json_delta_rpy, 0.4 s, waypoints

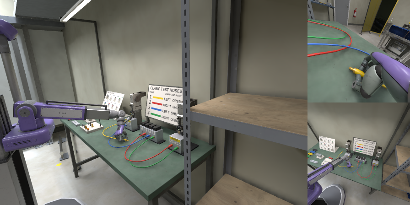R 644 -137 -5, 26 -27 -93, -72 -69 0, 0, tips 18 35 103, 20 59 103, 6 34 81, -8 30 74, -17 31 65. Base. Camera 402 -1308 586, 39 89 -24, 91 -41 -6

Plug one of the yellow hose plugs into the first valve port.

{"arm": {"position": {"x": -0.4, "y": -0.6, "z": -1.7}, "rotation": {"roll": -0.1, "pitch": 0.1, "yaw": 0.0}, "thumb": {"thumb_x": 2.0, "thumb_y": 21.5, "thumb_z": -13.4}, "index": {"index_x": 3.5, "index_y": -19.6, "index_z": -15.3}, "middle": {"middle_x": 0.4, "middle_y": -1.8, "middle_z": -6.4}, "ring": {"ring_x": 0.1, "ring_y": -1.7, "ring_z": -6.2}, "little": {"little_x": 1.1, "little_y": -1.2, "little_z": -4.8}}, "base": {"forward": -0.1, "left": 0.2, "turn_left": 0.0}}
